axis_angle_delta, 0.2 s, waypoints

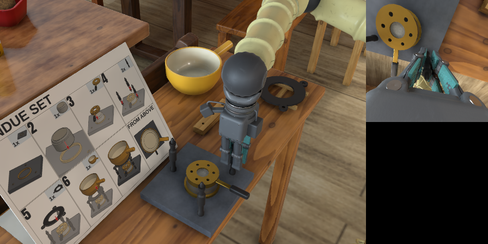R 506 221 78, 0 0 -100, 5 -100 0, 14. Camera 216 824 770, 44 -61 -66, -81 -58 0

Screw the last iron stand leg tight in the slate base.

position: 0.0 0.0 0.0; rotation: 0.00 0.00 -1.00 25.5; gripper: 0.0
